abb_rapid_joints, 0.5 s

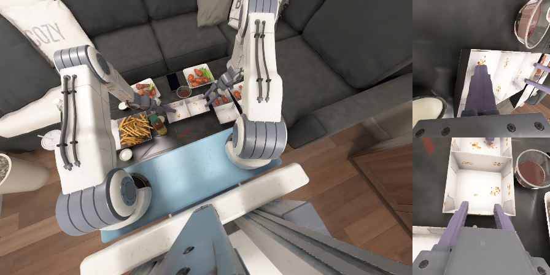R joints 25 70 98 60 44 -167, 683 -210 47, 9 63 -77, 100 -8 5, 45. L joints -5 76 90 78 41 130, 710 -12 19, -1 -65 -76, 31 -73 62, 0. Torso joints 580. Camera 211 -21 745, 34 -14 -93, -38 -92 0
T_ROB_R: MoveAbsJ [25.0,69.7,97.6,60.3,44.4,-167.2], vmax, fine, tool0;
T_ROB_R: g_MoveTo 44.9;
T_ROB_L: MoveAbsJ [-5.2,75.6,89.9,77.7,41.4,130.5], vmax, fine, tool0;
T_ROB_L: g_MoveTo 0.0;
Set_torso [580.1];

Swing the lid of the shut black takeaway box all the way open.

T_ROB_R: MoveAbsJ [25.5,67.8,98.8,59.4,44.9,-166.5], vmax, fine, tool0;
T_ROB_R: g_MoveTo 61.8;
T_ROB_L: MoveAbsJ [-5.3,73.3,91.8,77.1,41.4,131.3], vmax, fine, tool0;
